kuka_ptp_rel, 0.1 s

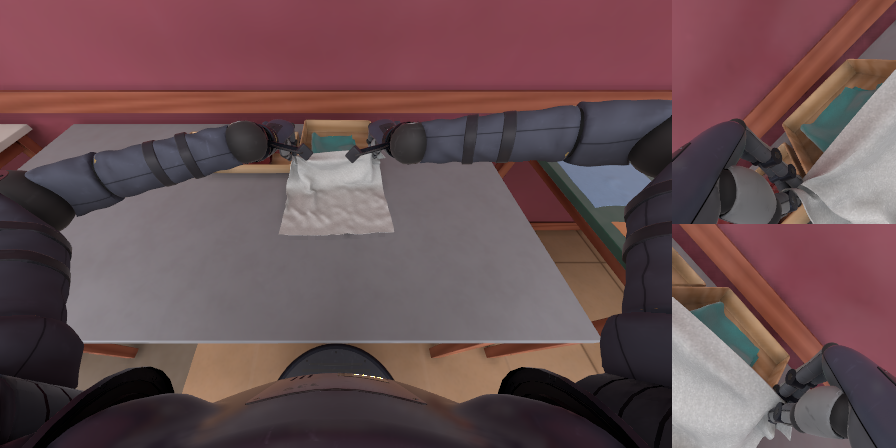R joints 103 35 -114 106 32 -56 84, 643 -107 120, 38 -5 -92, 91 22 37, 0, tips 16 43 126, 25 52 126, 8 52 127, -10 43 56, -22 41 51. L joints 82 42 -87 107 30 -61 66, 641 126 120, 37 0 -93, -91 20 -36, 0, tips 15 -35 125, 24 -48 125, 8 -49 127, -10 -43 56, -22 -41 51. Torso joints 605. Base. Head 0 54. Camera 123 0 507, 58 0 -81, 0 -100 0

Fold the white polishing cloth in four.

R: PTP_REL {A1 0.28, A2 0.55, A3 -0.77, A4 2.33, A5 -1.69, A6 -1.44, A7 1.68}
L: PTP_REL {A1 0.26, A2 0.78, A3 -1.23, A4 2.52, A5 -1.96, A6 -0.86, A7 2.30}
